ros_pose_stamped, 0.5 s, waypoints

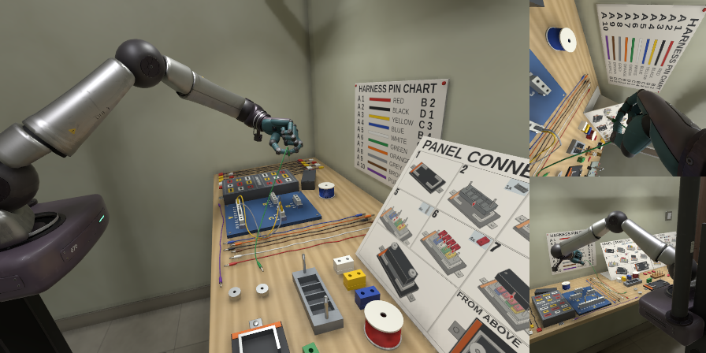R 658 184 205, -8 -82 -57, 99 -13 5, 0, tips 18 37 106, 19 52 108, 7 45 62, -10 43 56, -22 41 51. Base. Camera 482 -495 405, 13 93 -35, 98 -18 -12
pose: {position: {x: 0.6578, y: 0.1838, z: 0.2046}, orientation: {x: 0.674, y: 0.577, z: -0.333, w: 0.320}}
gripper: {position: 0.0000}
thumb: {thumb_x: 0.0177, thumb_y: 0.0375, thumb_z: 0.1062}
index: {index_x: 0.0190, index_y: 0.0524, index_z: 0.1080}
middle: {middle_x: 0.0069, middle_y: 0.0448, middle_z: 0.0622}
ring: {ring_x: -0.0101, ring_y: 0.0432, ring_z: 0.0558}
little: {little_x: -0.0217, little_y: 0.0414, little_z: 0.0507}
base: {forward: 0.0000, left: 0.0000, turn_left: 0.000}

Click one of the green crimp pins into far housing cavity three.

pose: {position: {x: 0.6841, y: 0.1925, z: 0.0855}, orientation: {x: 0.627, y: 0.627, z: -0.326, w: 0.327}}
thumb: {thumb_x: 0.0207, thumb_y: 0.0555, thumb_z: 0.0942}
index: {index_x: 0.0229, index_y: 0.0363, index_z: 0.0959}
ring: {ring_x: -0.0103, ring_y: 0.0435, ring_z: 0.0556}
little: {little_x: -0.0211, little_y: 0.0405, little_z: 0.0512}
base: {forward: -0.0002, left: 0.0000, turn_left: 0.001}
